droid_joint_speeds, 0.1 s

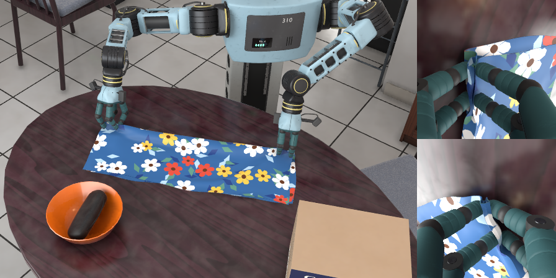R joints 115 123 -103 117 -104 79 37, 341 -569 781, 39 -14 -91, -66 64 -39, 0, tips 18 -9 130, 19 7 131, -19 22 129, -19 7 127. L joints 120 6 -123 91 -82 50 66, 529 -45 783, 40 -13 -91, 87 -26 42, 0, tips 18 -4 128, 19 -20 129, -19 -22 129, -19 -7 126. Torso joints 488. Camera 1665 -465 1981, -71 11 -69, 14 99 2

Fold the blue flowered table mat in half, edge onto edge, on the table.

[-0.02, 0.00, -0.01, 0.00, 0.00, -0.02, 0.00, 1.00, 0.000, 0.000, 0.000, 0.000, 0.000, 0.000, 0.000, 0.000, 0.000, 0.000, 0.000, 0.000, 0.00, 0.00, -0.01, 0.02, -0.02, -0.02, 0.03, 1.00, 0.000, 0.000, 0.000, 0.000, 0.000, 0.000, 0.000, 0.000, 0.000, 0.000, 0.000, 0.000, 0.000]
